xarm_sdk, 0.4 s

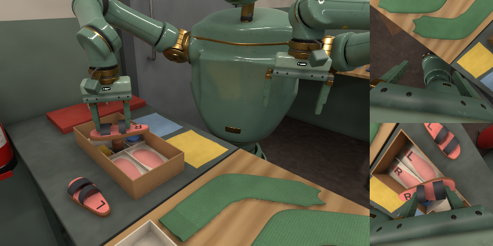R 526 -260 124, 0 0 -100, 57 -82 0, 63. L 370 161 183, 0 0 -100, 0 -100 0, 110. Base. Camera 954 105 414, -82 -32 -47, -36 93 0
right.set_servo_cartesian([525.6, -260.0, 124.3, 179.9, 0.0, 34.4])
right.set_gripper_position(486)
left.set_servo_cartesian([370.1, 161.3, 183.0, -179.9, 0.1, 0.1])
left.set_gripper_position(850)
base.move(0.0, 0.0, 0.0)

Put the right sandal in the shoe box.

right.set_servo_cartesian([513.6, -238.5, 122.4, 180.3, 0.1, 17.6])
right.set_gripper_position(444)
left.set_servo_cartesian([370.0, 161.7, 182.8, -180.0, 0.0, 0.1])
